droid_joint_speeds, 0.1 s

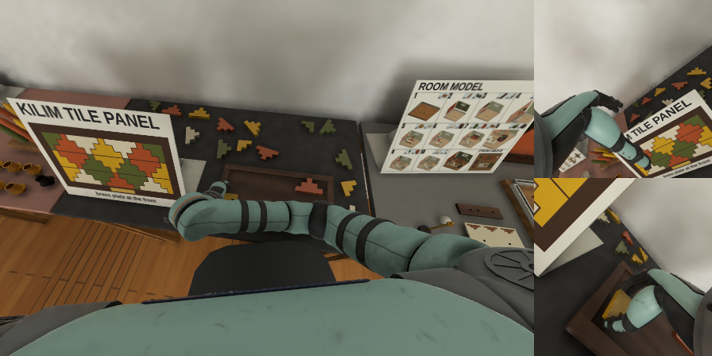R joints 42 -7 -67 100 66 -164 161, 320 112 57, 0 -1 -100, 98 -22 0, 47, tips 12 10 104, 19 69 105, 3 69 105. L joints 6 114 35 108 135 -97 62, 401 368 459, 0 0 -100, -100 0 0, 81, tips 13 10 103, 18 -89 104, 3 -90 105. Torso joints 261. Base. Head -5 56. Camera 116 -3 569, 47 -5 -88, -8 -100 1

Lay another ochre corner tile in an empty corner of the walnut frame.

[-0.02, -0.02, 0.00, -0.01, -0.02, -0.01, 0.00, 0.60, 0.000, 0.000, 0.000, 0.000, 0.000, 0.000, 0.000, 0.000, 0.000, 0.00, -0.01, 0.00, 0.00, 0.00, -0.01, 0.00, 0.00, 0.000, 0.000, 0.000, 0.000, 0.000, 0.000, 0.000, 0.000, 0.000, 0.000, 0.000, 0.000, 0.00, 0.00, 0.00]
